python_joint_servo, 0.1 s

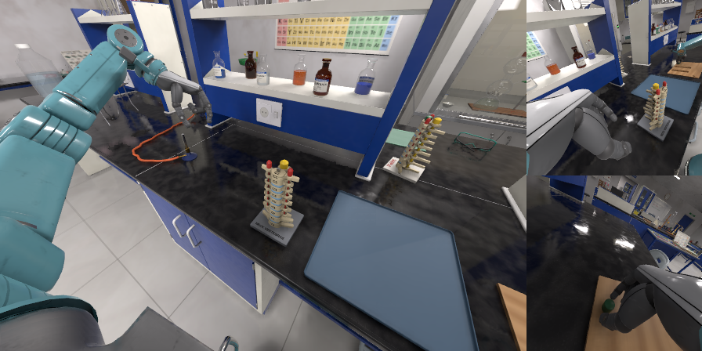R joints 88 56 -121 41 72 -65 126, 467 -714 25, 22 -13 -97, -52 -86 0, 18, tips 15 24 124, 16 70 125, 6 43 74. L joints 96 59 -59 57 115 -98 -19, 501 398 327, -27 -38 -88, -82 57 0, 29, tips 15 -16 125, 15 -77 126, 7 -43 74. Torso joints 361. Base. Head 23 40. Camera 129 34 527, 71 30 -64, 40 -92 0
right.servo_j([1.532, 0.985, -2.104, 0.723, 1.263, -1.133, 2.194])
right.gripper.move(0.018)
right.move_thumb(0.015, 0.024, 0.124)
right.move_index(0.016, 0.070, 0.125)
right.move_middle(0.006, 0.043, 0.074)
left.servo_j([1.673, 1.032, -1.033, 0.988, 2.008, -1.703, -0.329])
left.gripper.move(0.029)
left.move_thumb(0.015, -0.016, 0.125)
left.move_index(0.015, -0.077, 0.126)
left.move_middle(0.007, -0.043, 0.074)
torso.move(0.361)
base.move(0.000, 0.000, 0.000)
head.move(0.407, 0.693)

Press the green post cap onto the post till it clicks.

right.servo_j([1.531, 0.984, -2.103, 0.719, 1.263, -1.132, 2.194])
right.gripper.move(0.016)
right.move_thumb(0.015, 0.026, 0.124)
right.move_index(0.016, 0.068, 0.125)
left.move_thumb(0.015, -0.017, 0.125)
left.move_middle(0.007, -0.044, 0.073)
